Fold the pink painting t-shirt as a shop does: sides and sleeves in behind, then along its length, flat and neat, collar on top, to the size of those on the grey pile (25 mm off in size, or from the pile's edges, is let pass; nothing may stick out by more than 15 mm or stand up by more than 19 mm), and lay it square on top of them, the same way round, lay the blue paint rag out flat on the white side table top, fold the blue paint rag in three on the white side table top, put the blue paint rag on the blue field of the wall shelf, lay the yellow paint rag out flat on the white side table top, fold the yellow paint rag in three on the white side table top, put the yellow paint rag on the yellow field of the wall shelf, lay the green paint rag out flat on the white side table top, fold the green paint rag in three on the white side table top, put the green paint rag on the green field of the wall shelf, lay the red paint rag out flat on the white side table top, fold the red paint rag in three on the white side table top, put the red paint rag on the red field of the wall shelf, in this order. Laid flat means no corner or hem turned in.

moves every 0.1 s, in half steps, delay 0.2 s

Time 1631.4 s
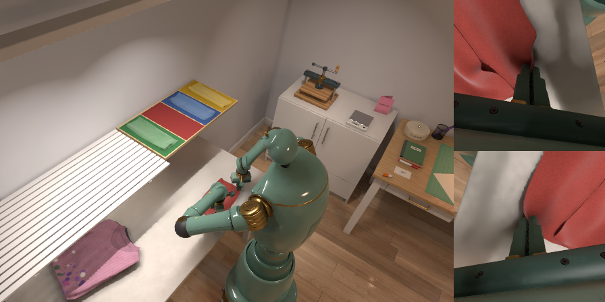C544 R550874553497600495401497484002e602808605 L519874506503600504526503403002e482808443

R491480508482528502500 L489482505508476483500
R491480508482528502500 L487484506508476483500
R489482509481528500500 L487486506507476484500
R487484510481530500500 L485484507507474484500
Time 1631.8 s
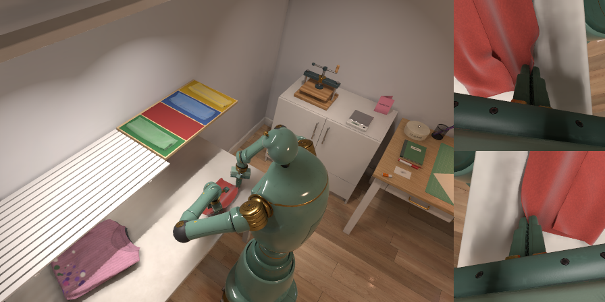C544 R549869554494598481400495508002e609806608 L517869508516598513546504411002e482806435

R485486510482530502500 L485486507508474483500
R486488511482528502500 L485488507508476483500
R484490512481528500500 L484490508507476484500
R484492512481528500500 L482490509507474484500
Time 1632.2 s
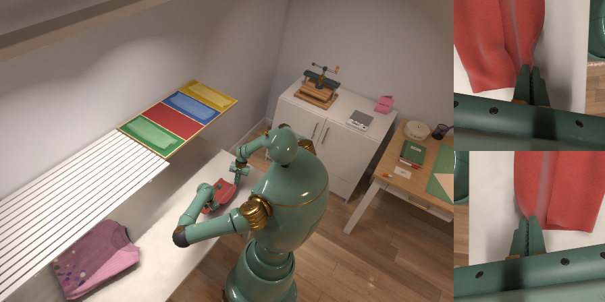C544 R545866556487594469405497531002e614805609 L514866509525594522562502422002e482805428

R482494513482528502500 L481494507508474483500
R482496513484528501500 L481496507508476483500
R482496513483526499500 L480498510505478485500
R481500514485520495500 L481502512500482486500
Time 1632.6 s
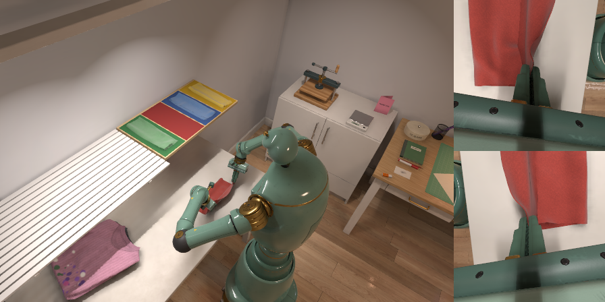C544 R541865559480589460413503550002e618805610 L510865511531589533576497435002e483806423

R481502514488512491500 L481504512495490484500
R482504513490504487500 L483504511490496485500
R484506512492500484500 L483504511487500487500
R486508511492498484500 L484506508488500489500
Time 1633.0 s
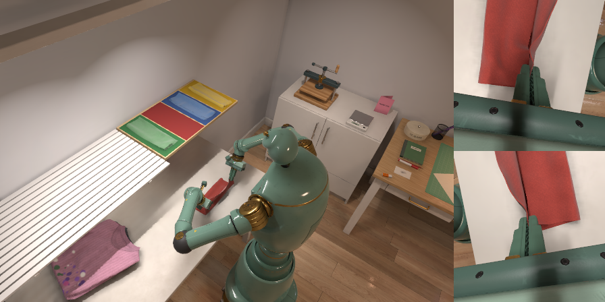C544 R537865561481586452419514557002e616805609 L506866514539586533580486442002e483806425

R486510511492500484500 L485508507487500487500
R485512510492500484500 L485510507487500487500
R486514508492498484500 L485514507487502487500
R489516509492498484500 L487514506487502487500
